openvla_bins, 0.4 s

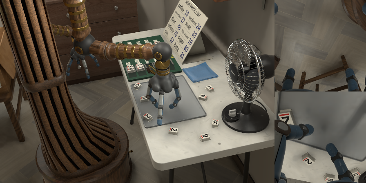R 126 63 1555, 8 81 59, 98 5 -20, 44, tips 0 -32 179, 144 0 159, 0 31 179, -146 0 158. L -380 -157 2333, 8 81 58, 44 50 -75, 195, tips 0 110 179, 110 0 179, 0 -110 179, -110 0 179. Base. Camera 1774, -8 -81 -58

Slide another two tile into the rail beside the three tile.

146 170 79 129 142 137 57 128 128 128 128 128 128 128 128 128 128 128 128 128 128 128 128 128 128 255 128 128 128 128 128 128 128 128 128 128 128 128 128 128 128
